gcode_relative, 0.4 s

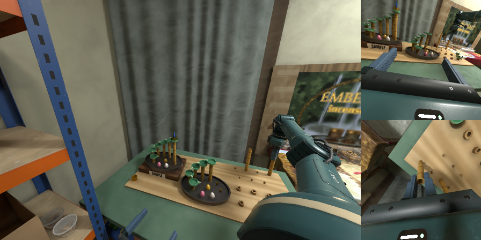R 232 -807 133, 0 0 -100, 2 100 0, 17. L 344 -157 111, 33 -94 7, -94 -34 0, 110. Base. Head -38 18. Camera 103 -57 528, 75 -58 -31, -61 -79 0

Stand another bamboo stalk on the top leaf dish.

T1 G91 G1 X-0.8 Y0.7 Z15.1 A0.0 B0.0 C0.0 S14.8
